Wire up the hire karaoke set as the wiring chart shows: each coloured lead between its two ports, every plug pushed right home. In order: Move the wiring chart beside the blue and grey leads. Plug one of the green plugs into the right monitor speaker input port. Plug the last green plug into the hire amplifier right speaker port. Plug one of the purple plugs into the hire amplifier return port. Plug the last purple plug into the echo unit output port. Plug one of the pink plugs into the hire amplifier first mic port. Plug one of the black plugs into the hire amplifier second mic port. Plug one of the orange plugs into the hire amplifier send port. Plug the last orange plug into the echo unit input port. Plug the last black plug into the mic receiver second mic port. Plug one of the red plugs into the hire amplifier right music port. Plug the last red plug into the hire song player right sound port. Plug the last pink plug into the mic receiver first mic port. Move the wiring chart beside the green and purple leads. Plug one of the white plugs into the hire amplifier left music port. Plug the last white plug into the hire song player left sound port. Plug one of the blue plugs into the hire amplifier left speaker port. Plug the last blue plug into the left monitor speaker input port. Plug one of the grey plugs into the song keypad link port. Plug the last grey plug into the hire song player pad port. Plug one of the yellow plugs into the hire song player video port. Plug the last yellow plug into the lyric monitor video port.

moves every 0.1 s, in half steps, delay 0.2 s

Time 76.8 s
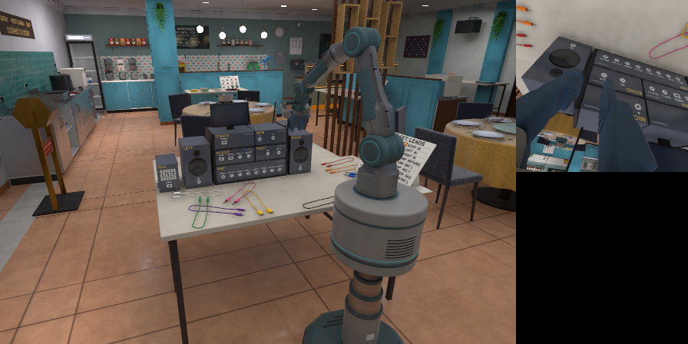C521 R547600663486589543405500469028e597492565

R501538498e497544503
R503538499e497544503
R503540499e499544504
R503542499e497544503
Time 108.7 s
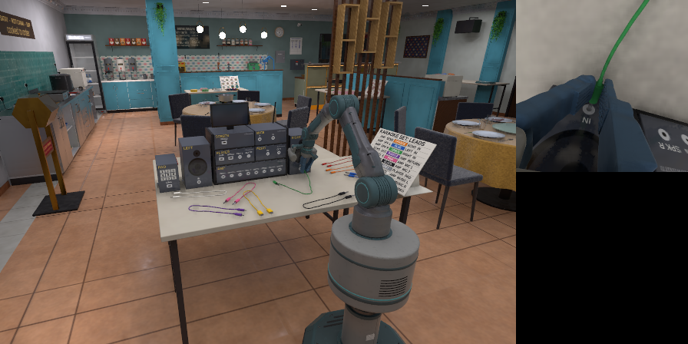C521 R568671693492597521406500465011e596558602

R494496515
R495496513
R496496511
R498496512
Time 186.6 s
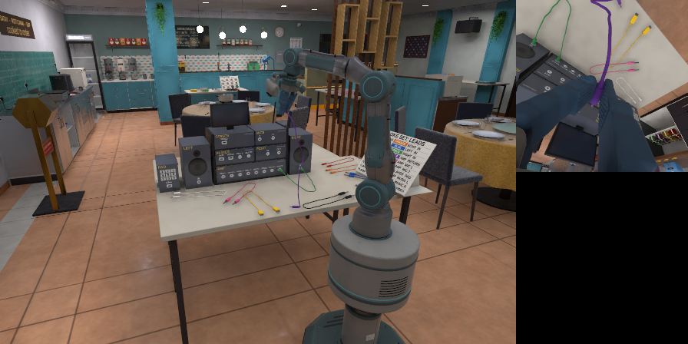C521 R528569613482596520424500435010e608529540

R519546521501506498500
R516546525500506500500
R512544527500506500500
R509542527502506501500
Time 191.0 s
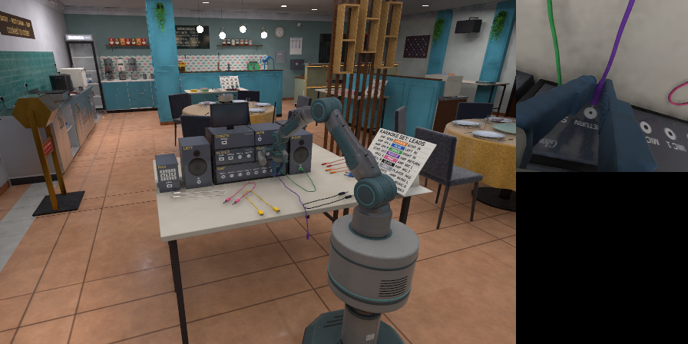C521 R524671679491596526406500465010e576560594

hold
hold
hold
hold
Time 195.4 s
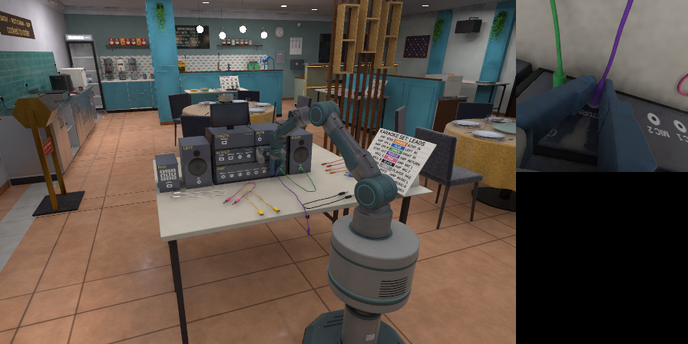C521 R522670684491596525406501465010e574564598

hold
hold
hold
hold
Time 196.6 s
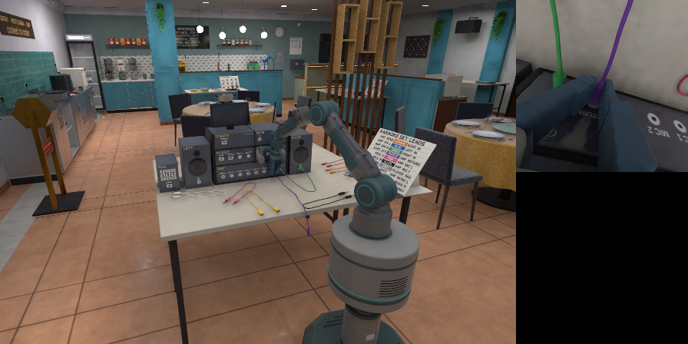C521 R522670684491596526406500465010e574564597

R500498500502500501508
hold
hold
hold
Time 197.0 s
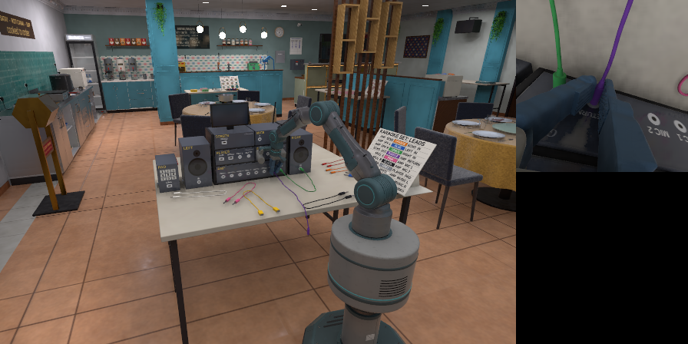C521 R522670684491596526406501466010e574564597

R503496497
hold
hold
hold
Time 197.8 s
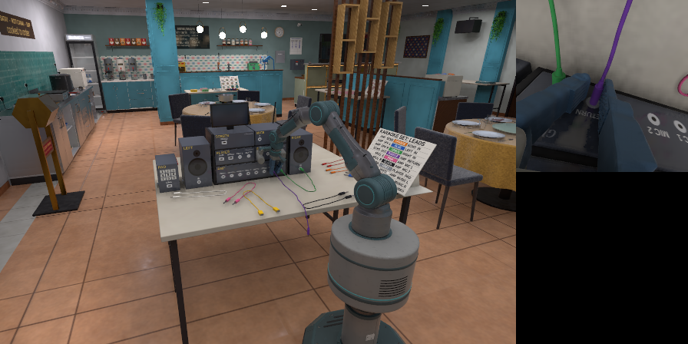C521 R522670685491596527406501465018e574563597

R507472481
R507474481
hold
hold
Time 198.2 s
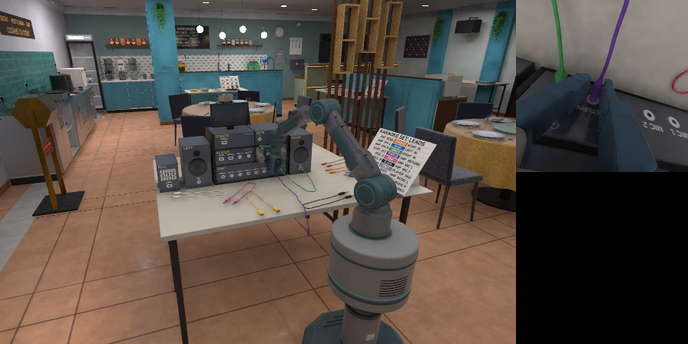C521 R522667682491596527406500465018e575561595

hold
hold
R504494495
R506482485
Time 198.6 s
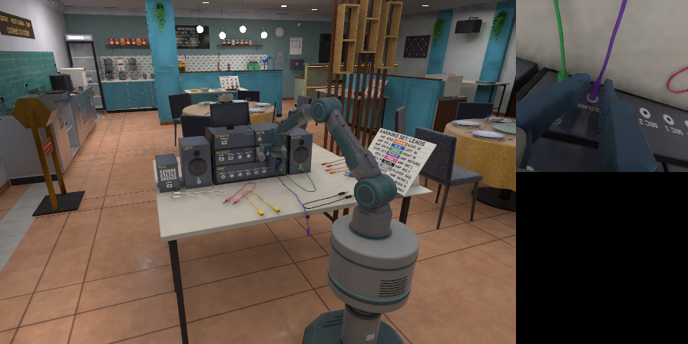C521 R522665681491596527406501465018e576560594

R508470473
R511456459500496500500
R513452447500490500500
R512456442500484500500
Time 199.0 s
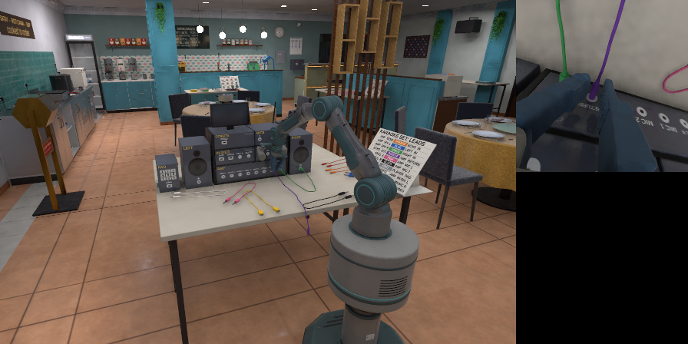C521 R523662679491596527406500465018e577557591

R508468443498476499500
R506476448498470499500
R506480449498468499500
R507482449497466501500
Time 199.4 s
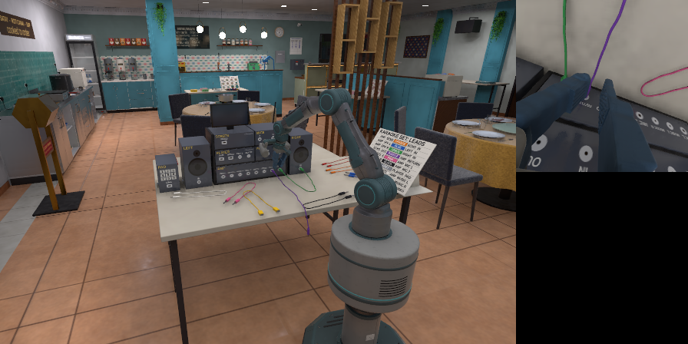C521 R525654668488596526411501455018e582548582

R507484450497466501500
R508484450500466500500
R505484449500466500500
R505484449500466500500
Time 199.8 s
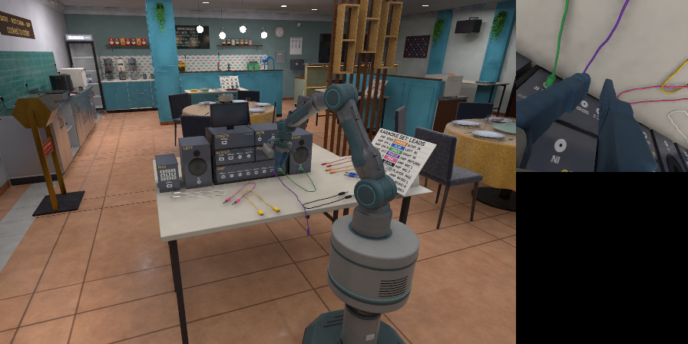C521 R526651657482596521424500435018e586543575

R506484452497466500500
R505482451497466500500
R505482451497466499500
R507482449500468500500
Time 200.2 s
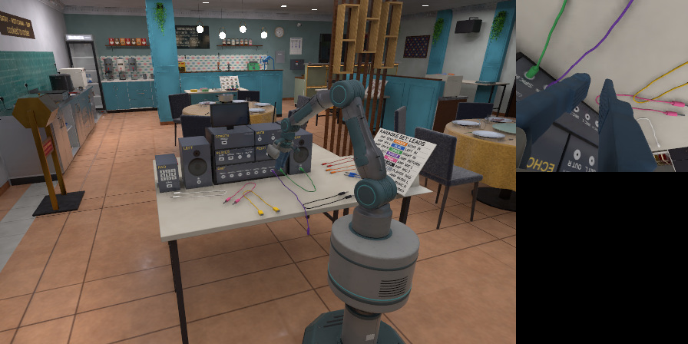C521 R527648647477596516443501418018e590539569

R508486451498468501500
R508488453497466499500
R507494455496466500500
R508500456494466500500
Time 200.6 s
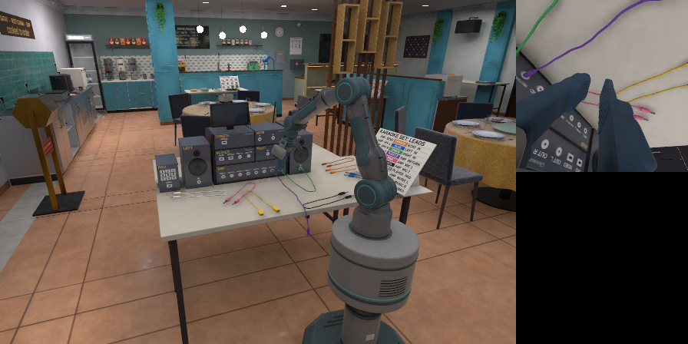C521 R528645637474596510465500406018e594536563

R511506458494466499500
R513506461494466499500
R514504462494468499500
R514506461492468498500
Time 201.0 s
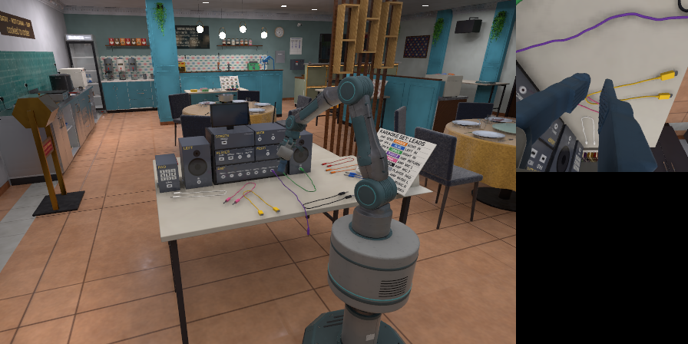C521 R529645628473596500489497401018e595535561

R512508460492468498500
R512508461492466498500
R512508459494466499500
R511508459494466499500
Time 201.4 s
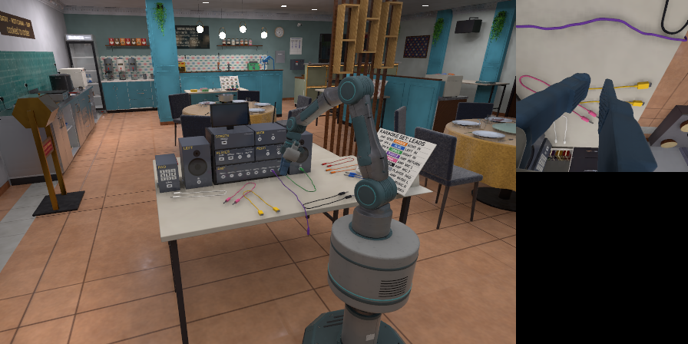C521 R531647620476596490513493401018e595535561

R511506459494468499500
R511506460492468498500
R513504462492468497500
R512504466494470500500
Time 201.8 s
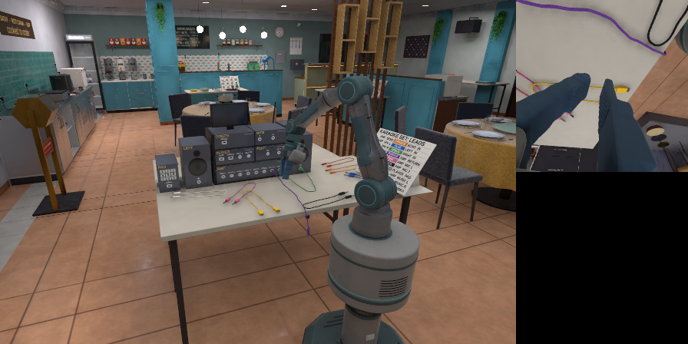C521 R533649612480596480537488408018e594535561

R512504470496474500500
R509502478496480500500
R505500484497486498500
R503500492498492499500
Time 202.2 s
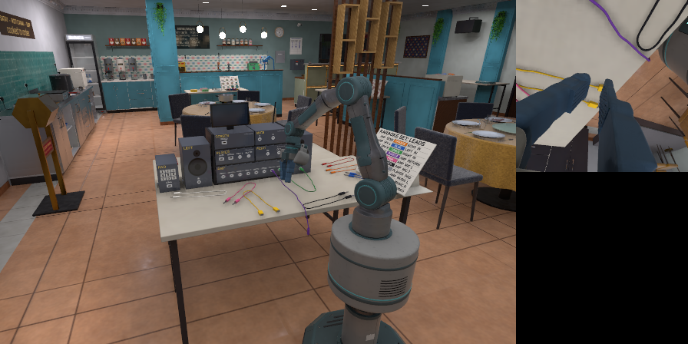C521 R535651605486595472556484418018e593535561

hold
hold
hold
hold
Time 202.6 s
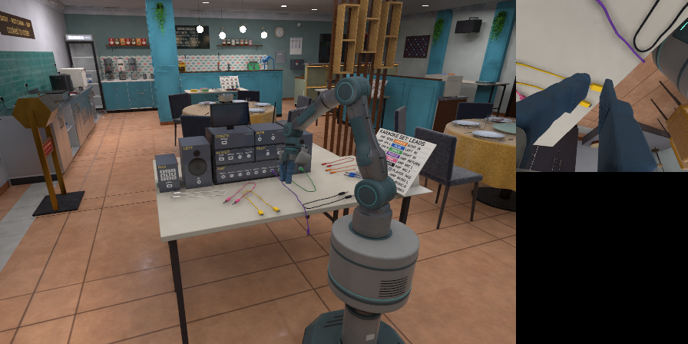C521 R536651603489595470561483423018e592536562

hold
R501498498
R499498497 B500499500
R498498496 B500497500
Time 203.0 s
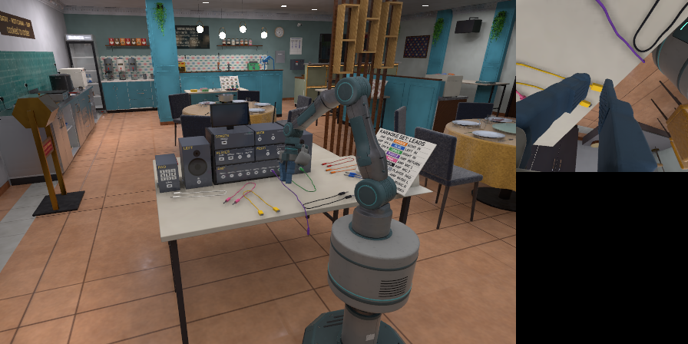C521 R536651603489595470561483423018e592536562

R495496497 B501496500
R493496496 B501495500
R491498496 B501495500
R490498493 B500494500
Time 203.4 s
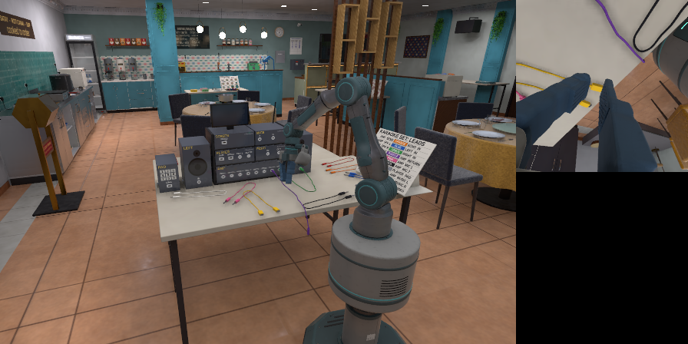C521 R536651603489595470561483423018e593536562

R488498492 B501493500
R488498492 B501491500
R486498496 B501490500
R483496493 B501490500
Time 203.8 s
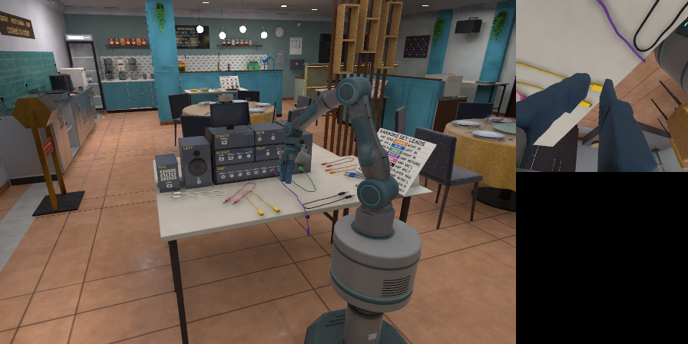C521 R535651602489595470561483423018e594536563

R482496491 B501489500
R479498491 B501488500
R479498491 B501488499
R478498490 B502487499
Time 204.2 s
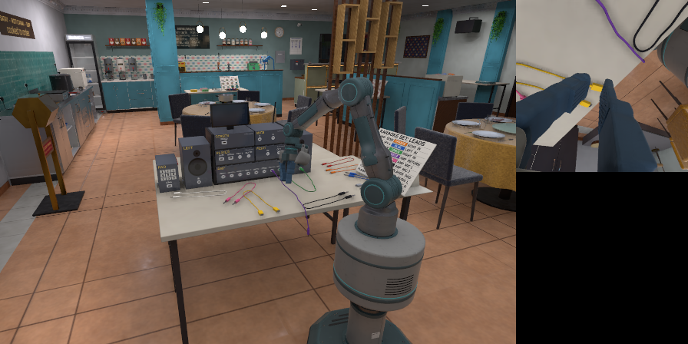C521 R536651603489595470561482423018e597537564

R476498489 B502486500
R475496491 B502485500
R473496490 B502485500
R474498488 B502485500
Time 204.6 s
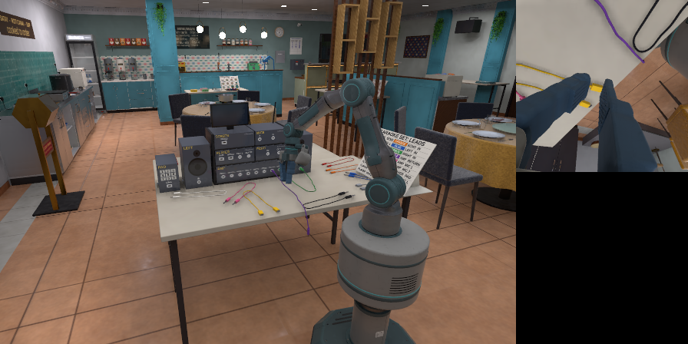C521 R536651603489595470561482423018e599537566

R472498488 B502484500
R472496488 B501483500
R472496488 B501483500
R470498487 B502483500
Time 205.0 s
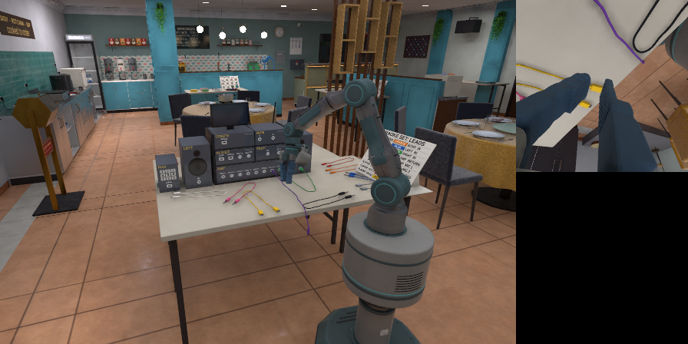C521 R536651603489595470561482423018e602539569

R469498489 B502483499
R470498487 B502482499
R470496487 B502482500
R470498487 B502482500
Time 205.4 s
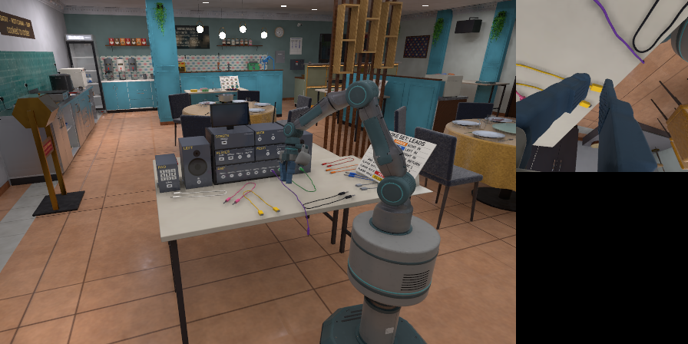C521 R536651603489595470561482423018e606540571

R470498487 B502482500
R470496487 B502482500
R470496487 B502483500
R469498489 B502483500
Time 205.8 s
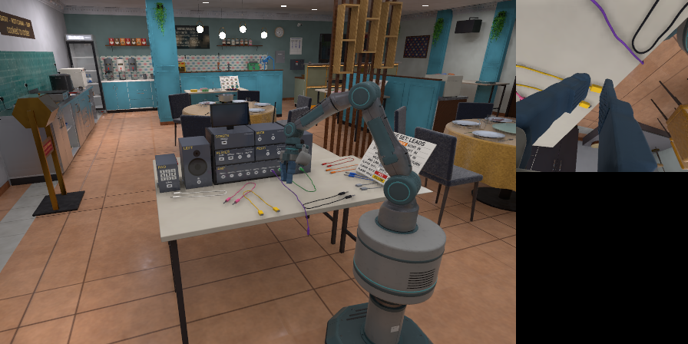C521 R537651603489595470561482423018e609542573

R470498487 B502483500
R472496488 B502483500
R472496488 B502483499
R472498488 B502484499
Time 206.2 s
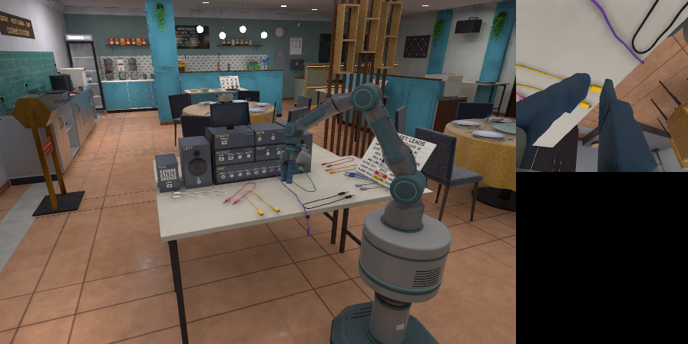C521 R537651603489595470561482423018e612543576

R473498490 B502484500
R473498490 B502485500
R476498489 B502485500
R478498490 B501486500
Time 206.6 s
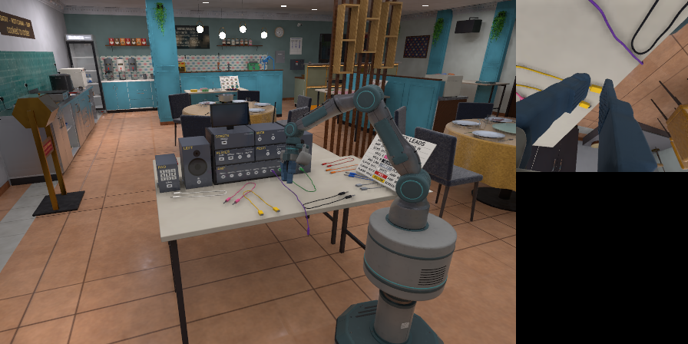C521 R537651603489595470561482423018e615545578

R479496491 B501487500
R479496491 B501488500
R479498491 B502488500
R482498491 B502489500
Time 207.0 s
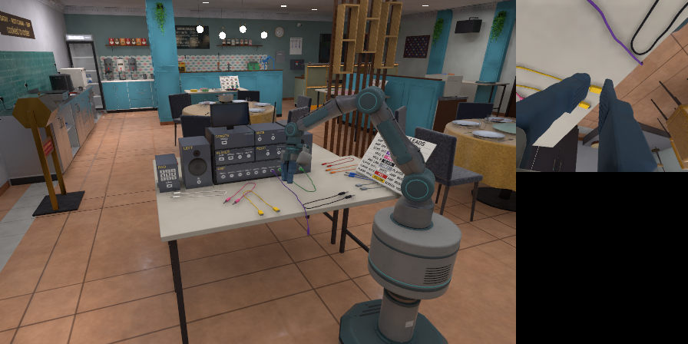C521 R538651603489595470561483423018e618547580

R484496492 B501490500
R486496493 B501490500
R487498494 B501491500
R489496495 B501493500
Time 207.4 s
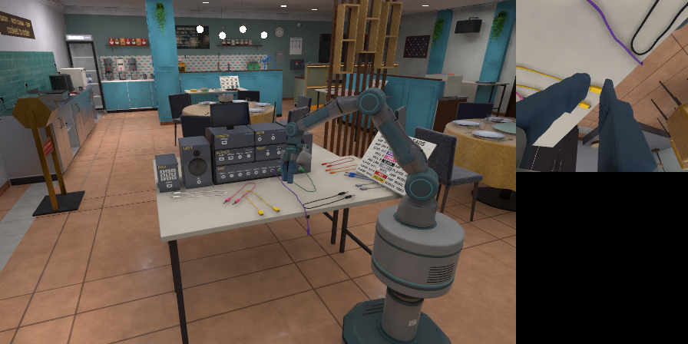C521 R537651604489595470561483423018e620549581

R489498495 B500494499
R492498495 B500494500
R495496497 B501495500
R495496497 B501496500
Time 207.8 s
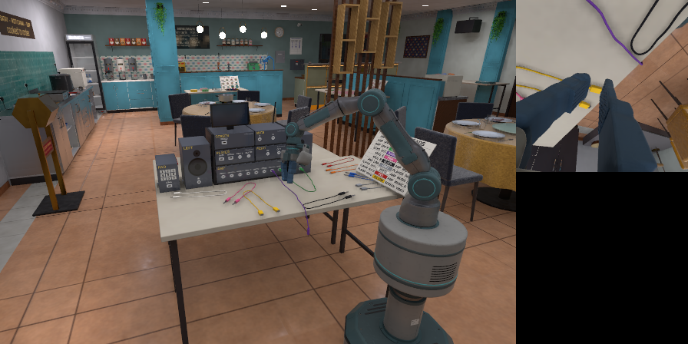C521 R538651604489595470561482422018e621550582

R497498498
hold
hold
R501496498
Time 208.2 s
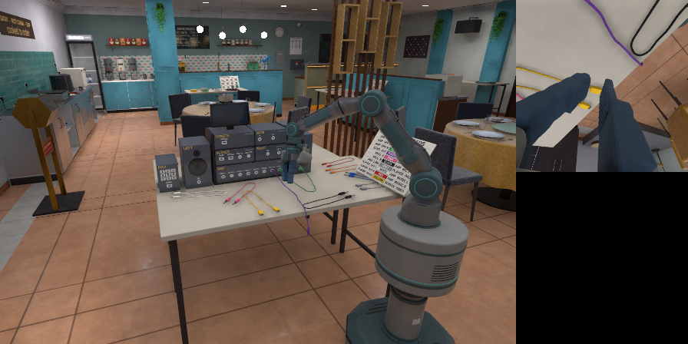C521 R538651604489595470561483422018e622551583

hold
hold
hold
hold
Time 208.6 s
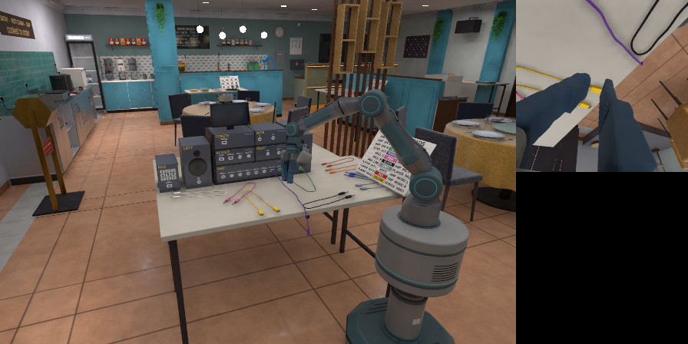C521 R538651604489595470561483422018e622551583

hold
R507500493506494499512
R513502484513488499500
R518502474518482498500
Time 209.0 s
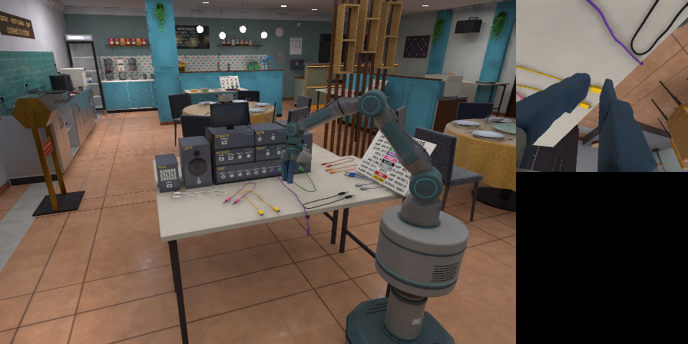C521 R538651604489595470561483422018e622551583

R522504467522478497500
R525506466524478496500
R525506466525478496500
R526506469524476496500
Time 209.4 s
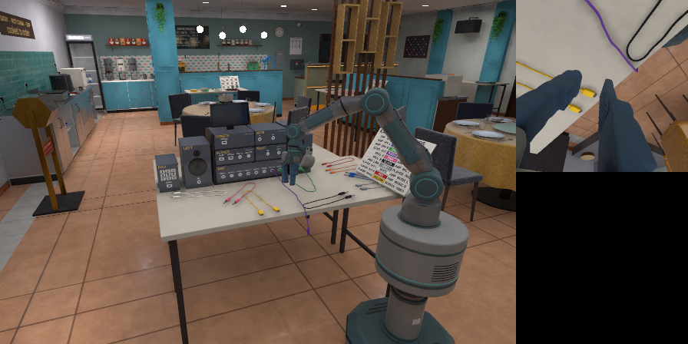C521 R541653599493598480569490429030e623548577

R524506467526476496500
R526506469525476495500
R525506467525476497500
R522506468526476495500
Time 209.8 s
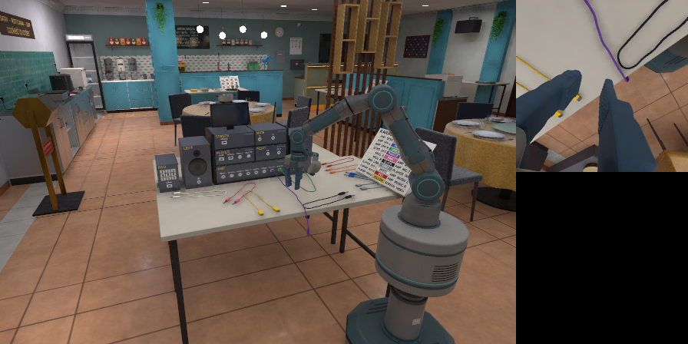C521 R545654593498600498580500441030e626544569

R523506468526476496500
R521506468525476496500
R525504468524476495500
R523506468524478496500
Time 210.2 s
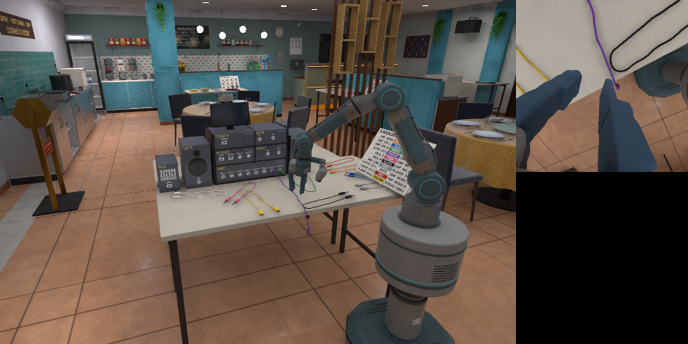C521 R550656586499599516590507457030e629541562

R525506469525478497500
R524508471524476496500
R521514471524476495500
R518522473525476494500
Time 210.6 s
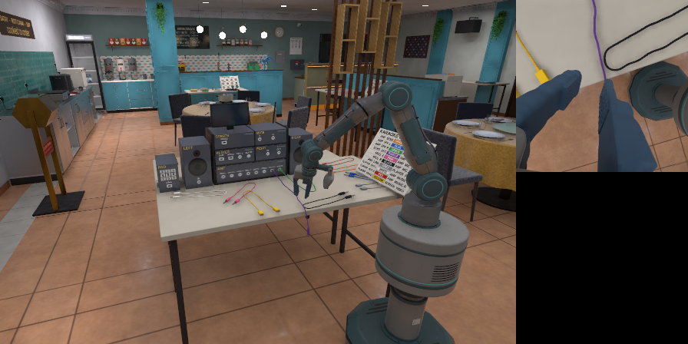C521 R555658580498594533596511474030e632540555

R515526473526476495500
R515526476524476497500
R514526481524478498500
R513528481524478497500
